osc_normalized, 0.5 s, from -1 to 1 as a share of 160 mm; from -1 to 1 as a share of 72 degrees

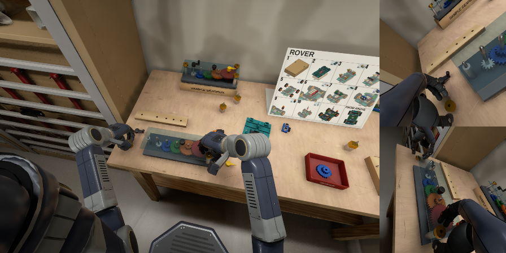R 403 6 83, 0 -1 -100, 62 78 -1, 33, tips 15 23 124, 24 71 125, 6 72 125, -10 40 66, -21 39 59. L 412 345 33, 0 0 -100, -100 1 0, 34, tips 15 -23 125, 24 -71 125, 6 -72 126, -10 -40 66, -21 -39 60. Base. Head 12 55. Camera 102 15 685, 56 12 -82, 21 -98 0

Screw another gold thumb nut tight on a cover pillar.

[0.001, 0.001, 0.004, 0.001, 0.003, 0.693, 0.30, 0.000, 0.000, 0.000, 0.000, 0.000, 0.000, 0.000, 0.000, 0.000, 0.000, 0.000, 0.000, 0.000, 0.000, 0.000, 0.000, 0.000, 0.000, 0.000, 0.000, 0.000, 0.29, 0.000, 0.000, 0.000, 0.000, 0.000, 0.000, 0.000, 0.000, 0.000, 0.000, 0.000, 0.000, 0.000, 0.000, 0.000, 0.000, 0.000, 0.000, 0.000, 0.000]
